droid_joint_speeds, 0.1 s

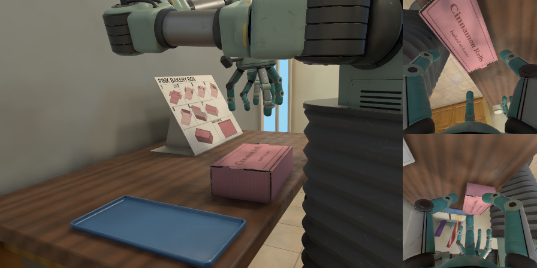R joints 98 8 -97 59 -83 104 -8, 528 40 969, -35 36 -87, -88 -43 18, 53, tips 0 -35 147, 30 18 147, -30 17 146. L joints 95 43 -73 136 -115 118 99, 341 148 990, 4 -10 -99, 73 69 -4, 121, tips 0 69 147, 59 -34 147, -60 -34 147. Torso joints 305. Base. Camera -323 556 1067, 92 -35 -18, -36 -93 -4

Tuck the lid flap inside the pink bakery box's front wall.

done
